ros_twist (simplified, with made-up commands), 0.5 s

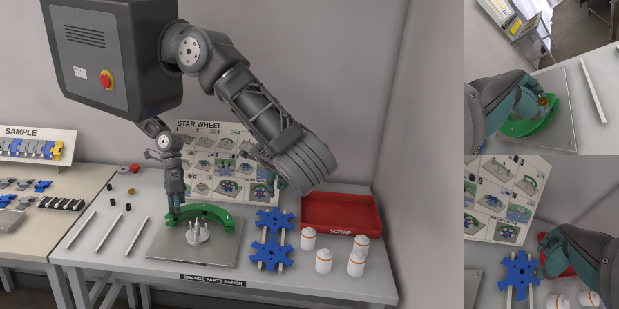R 348 -275 130, 0 0 -100, 100 0 0, 40, tips 15 19 125, 24 74 125, 6 74 125, -10 40 66. L 132 -6 66, 0 0 -100, 62 79 0, 18, tips 19 -35 123, 24 -69 125, 5 -67 125, -10 -42 57. Base. Camera -622 -822 860, 70 53 -48, 60 -80 0

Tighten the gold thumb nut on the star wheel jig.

right_twist: {linear: {x: 0.000, y: 0.000, z: 0.000}, angular: {x: 0.00, y: 0.00, z: 0.00}}
right_gripper: {position: 0.040}
right_thumb: {thumb_x: 0.000, thumb_y: 0.000, thumb_z: 0.000}
right_index: {index_x: 0.000, index_y: 0.000, index_z: 0.000}
right_middle: {middle_x: 0.000, middle_y: 0.000, middle_z: 0.000}
right_ring: {ring_x: 0.000, ring_y: 0.000, ring_z: 0.000}
left_twist: {linear: {x: 0.000, y: 0.000, z: -0.001}, angular: {x: 0.00, y: 0.00, z: -0.13}}
left_gripper: {position: 0.003}
left_thumb: {thumb_x: -0.002, thumb_y: 0.000, thumb_z: 0.000}
left_index: {index_x: 0.000, index_y: 0.000, index_z: 0.000}
left_middle: {middle_x: 0.000, middle_y: 0.000, middle_z: 0.000}
left_ring: {ring_x: 0.000, ring_y: -0.002, ring_z: -0.001}
cmd_vel: {linear: {x: 0.000, y: 0.000}, angular: {z: 0.000}}
